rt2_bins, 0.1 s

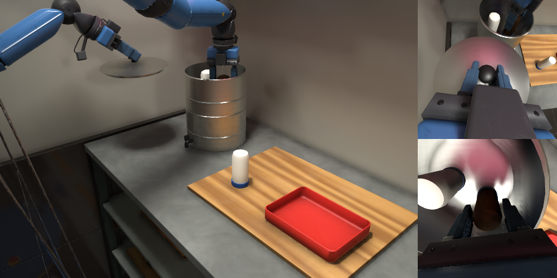R 684 -242 210, 0 0 -100, 31 -95 0, 56. L 523 -20 323, 63 -43 -64, -57 -82 0, 33. Base. Camera -342 -816 614, 76 47 -45, 52 -86 -2

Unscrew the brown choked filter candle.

0 128 128 128 128 128 128 103 128 128 128 128 128 128 252 128 128 128
